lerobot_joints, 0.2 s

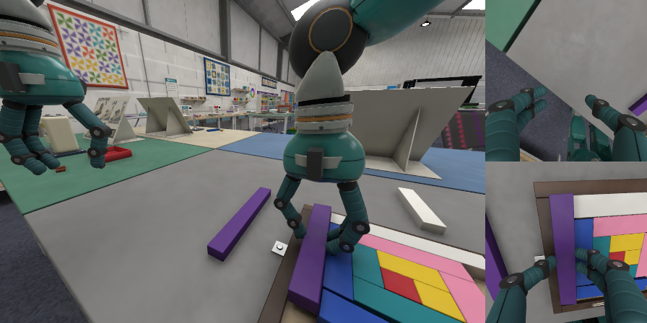R joints 118 38 -115 105 -71 58 12, 397 -73 43, -4 -10 -99, -42 -90 11, 25, tips 0 -22 145, 12 20 147, -12 20 147. L joints 83 85 -69 113 -81 85 -28, 415 317 131, 0 0 -100, 26 -96 0, 57, tips 0 38 145, 12 -36 147, -12 -37 147. Torso joints 481. Base. Camera 201 11 217, 94 11 -33, 11 -99 0
{"right_j1.pos": 117.8, "right_j2.pos": 38.1, "right_j3.pos": -115.0, "right_j4.pos": 105.1, "right_j5.pos": -70.9, "right_j6.pos": 57.9, "right_j7.pos": 12.3, "right_grip.pos": 20, "right_thumb_x.pos": 0.0, "right_thumb_y.pos": -21.8, "right_thumb_z.pos": 145.4, "right_index_x.pos": 11.5, "right_index_y.pos": 19.8, "right_index_z.pos": 146.7, "right_middle_x.pos": -11.5, "right_middle_y.pos": 20.1, "right_middle_z.pos": 146.7, "left_j1.pos": 82.7, "left_j2.pos": 84.6, "left_j3.pos": -69.1, "left_j4.pos": 112.6, "left_j5.pos": -81.5, "left_j6.pos": 85.5, "left_j7.pos": -27.9, "left_grip.pos": 45, "left_thumb_x.pos": 0.0, "left_thumb_y.pos": 37.8, "left_thumb_z.pos": 145.4, "left_index_x.pos": 11.5, "left_index_y.pos": -36.3, "left_index_z.pos": 146.6, "left_middle_x.pos": -11.5, "left_middle_y.pos": -36.9, "left_middle_z.pos": 146.6, "t1.pos": 480.6, "forward.pos": 0.0, "left.pos": 0.0, "turn_left.pos": 0.0}

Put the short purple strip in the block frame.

{"right_j1.pos": 117.7, "right_j2.pos": 36.2, "right_j3.pos": -114.9, "right_j4.pos": 103.1, "right_j5.pos": -69.6, "right_j6.pos": 60.2, "right_j7.pos": 11.7, "right_grip.pos": 8, "right_thumb_x.pos": 0.0, "right_thumb_y.pos": -10.5, "right_thumb_z.pos": 141.8, "right_index_x.pos": 11.5, "right_index_y.pos": 11.1, "right_index_z.pos": 144.5, "right_middle_x.pos": -11.5, "right_middle_y.pos": 12.1, "right_middle_z.pos": 144.5, "left_j1.pos": 82.7, "left_j2.pos": 84.6, "left_j3.pos": -69.1, "left_j4.pos": 112.5, "left_j5.pos": -81.4, "left_j6.pos": 85.4, "left_j7.pos": -28.0, "left_grip.pos": 46, "left_thumb_x.pos": 0.0, "left_thumb_y.pos": 37.6, "left_thumb_z.pos": 145.6, "left_index_x.pos": 11.5, "left_index_y.pos": -36.7, "left_index_z.pos": 146.7, "left_middle_x.pos": -11.5, "left_middle_y.pos": -37.3, "left_middle_z.pos": 146.7, "t1.pos": 480.6, "forward.pos": -0.1, "left.pos": 0.0, "turn_left.pos": 0.0}
